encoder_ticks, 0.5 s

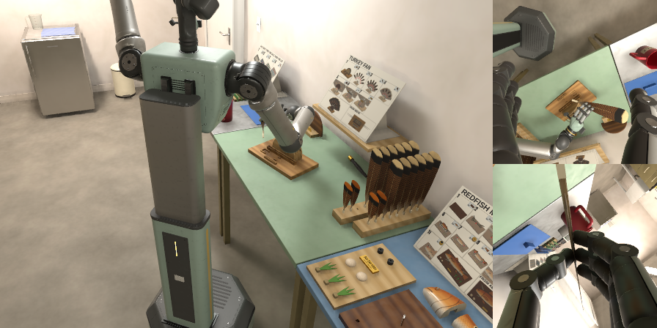R joints 20 21 -5 77 -66 -9 -37, 637 -123 188, 46 77 -44, -56 63 54, 0, tips 0 -9 145, 23 6 147, 0 6 147, -23 8 146. L joints 151 30 -128 106 -76 48 -17, 479 200 563, 0 0 -100, 99 16 0, 126, tips 0 76 145, 23 -74 147, 0 -74 147, -23 -74 147. Torso joints 942. Base. Camera -1193 -636 1120, 80 26 -54, 32 -95 1
2276,2291,1988,2928,1302,1942,1627,0,0,-9,145,23,6,147,0,6,147,-23,8,146,3765,2392,594,3251,1181,2593,1854,126,0,76,145,23,-74,147,0,-74,147,-23,-74,147,942,0,0,2048

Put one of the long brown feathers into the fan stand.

2394,2293,1862,2835,1327,1873,1486,0,0,0,141,23,2,145,0,-2,143,-23,5,145,3765,2392,594,3252,1181,2593,1854,126,0,76,145,23,-74,147,0,-74,147,-23,-74,147,942,0,0,2048
